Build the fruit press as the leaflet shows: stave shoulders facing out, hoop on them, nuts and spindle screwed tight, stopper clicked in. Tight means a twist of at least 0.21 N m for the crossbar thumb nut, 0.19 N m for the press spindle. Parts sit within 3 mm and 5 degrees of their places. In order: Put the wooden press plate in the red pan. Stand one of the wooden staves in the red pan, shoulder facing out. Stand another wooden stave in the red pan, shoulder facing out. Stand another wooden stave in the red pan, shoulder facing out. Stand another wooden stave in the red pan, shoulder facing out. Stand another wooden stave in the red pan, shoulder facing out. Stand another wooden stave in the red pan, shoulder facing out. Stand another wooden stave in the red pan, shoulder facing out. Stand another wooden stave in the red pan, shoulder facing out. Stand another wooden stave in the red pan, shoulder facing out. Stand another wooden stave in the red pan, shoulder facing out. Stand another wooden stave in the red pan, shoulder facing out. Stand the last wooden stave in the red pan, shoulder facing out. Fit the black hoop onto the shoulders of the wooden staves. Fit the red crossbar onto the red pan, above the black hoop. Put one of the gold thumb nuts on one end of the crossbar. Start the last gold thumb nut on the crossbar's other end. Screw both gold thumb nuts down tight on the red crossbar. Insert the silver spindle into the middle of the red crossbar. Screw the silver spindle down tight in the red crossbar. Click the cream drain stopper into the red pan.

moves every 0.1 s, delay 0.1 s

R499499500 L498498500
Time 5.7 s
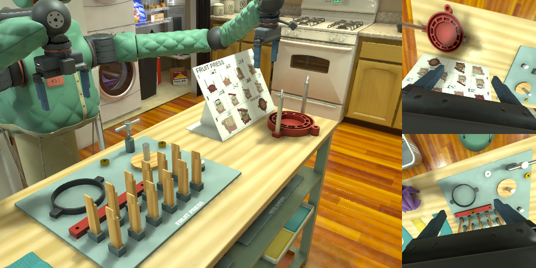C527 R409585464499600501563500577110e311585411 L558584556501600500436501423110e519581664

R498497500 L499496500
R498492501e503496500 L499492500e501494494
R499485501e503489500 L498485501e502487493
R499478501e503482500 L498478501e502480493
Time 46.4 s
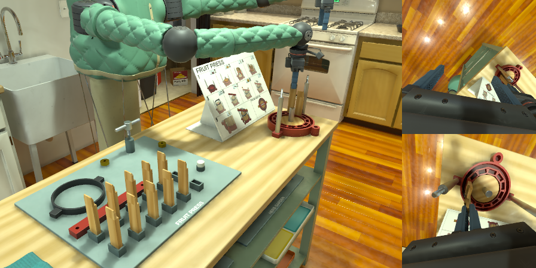C527 R598617589501600500483500401005e480560536 L637567652501600501484501401110e583542763

hold
hold
R498499500
R498500500
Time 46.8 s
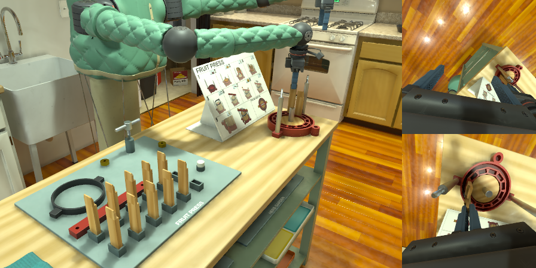C527 R598617589501600500483500401005e480560536 L637568652501600501484501401110e583542763

R498502500501500500500
R498503500
R498504500
R498504500
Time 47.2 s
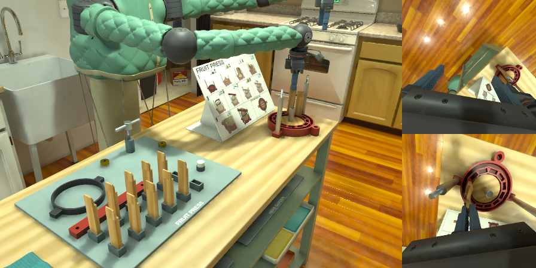C527 R598619589501600501483501401005e480562536 L637568652501600501484501401110e583542763

R498504500
R498503500
R499503500
R499503500
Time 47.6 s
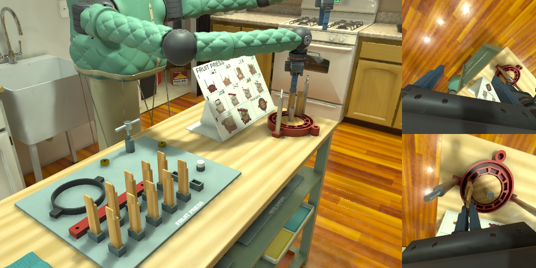C527 R598621589501600501483501401005e480563536 L637568652501600501484501401110e583542763

R499504500
R498504500
R498504500
R498502500
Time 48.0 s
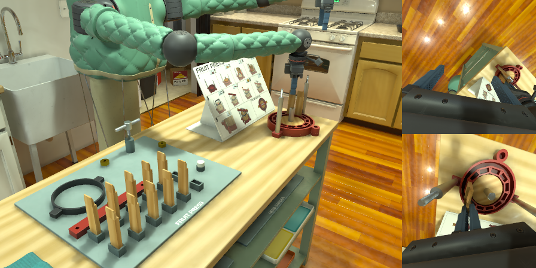C527 R598624589501600501483501401005e480564536 L637568652501600501484501401110e583542763

hold
hold
R499499500
R499499500500500500523
hold
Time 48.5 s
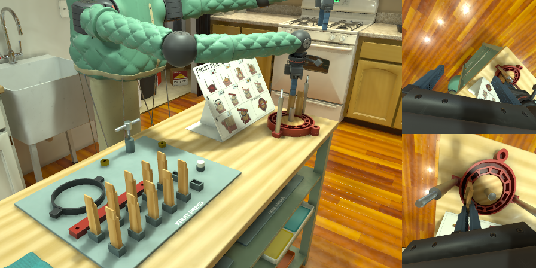C527 R598624589500600501483501401005e480564536 L637567652501600501484501401110e583542763

hold
hold
R498496500
R498485500
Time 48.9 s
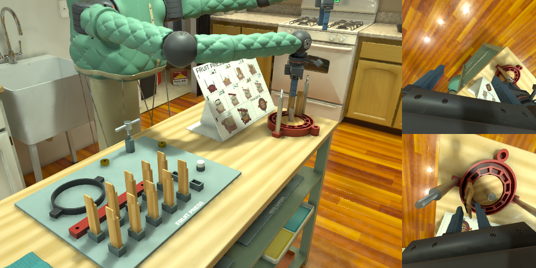C527 R598624589501600500483501401028e480564536 L637568652501600501484501401110e583542763

R498472500
R497456498
R493447494500501500500
R483448481500502500500
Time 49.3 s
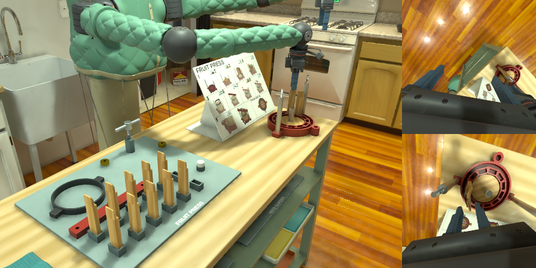C527 R597612588501600500483501401028e479556535 L637568652501600501484501401110e583542763

R473457467500503500500
R464472454500504500500
R461483451500504500500
R459490449500505500500
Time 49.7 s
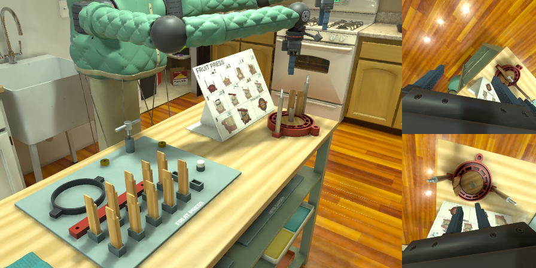C527 R586597574501600500479500402028e465550521 L637567652501600501484501401110e583542763

R460494452500505501500
R459496451500505501500
R459497451500505500500
R459497450500505500500
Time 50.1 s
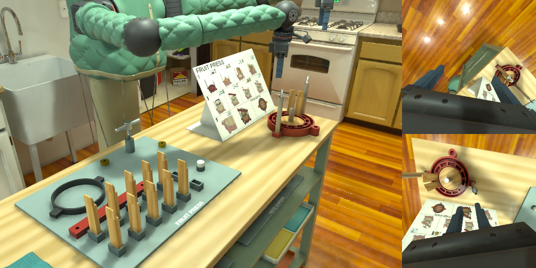C527 R570595553501600500472500404028e446550508 L637568652501600501484501401110e583542763

R458498449500505501500e460500480
R460498450500504501500
R460497450500504500500
R461497450500505500500
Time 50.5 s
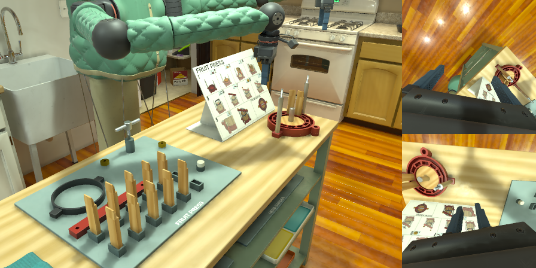C527 R554594532501600500466500406028e426550499 L637567652501600501484501401110e583542763

R461497450500505500500
R459497449500505500500
R458497449500505500500
R458497449500505500500
